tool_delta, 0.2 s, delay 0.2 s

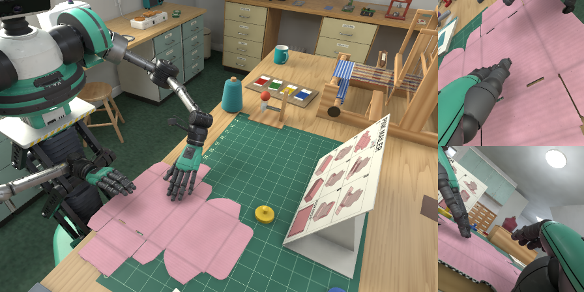R -278 713 610, 70 58 -43, 49 -82 -31, 96, tips 15 -12 123, 21 106 124, 4 106 125, -13 107 122, -28 104 102. L -99 737 697, 0 100 0, 37 0 93, 28, tips 55 -104 74, 26 -141 101, 5 -153 102, -17 -145 97, -39 -119 90. Base. Camera 1615, 2 64 77, 100 -3 0

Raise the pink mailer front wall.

R500500500t500500500i500500500m500500500r500500500 L500500508500500500499i500497496m500500500r500500500l499496495 B500500500
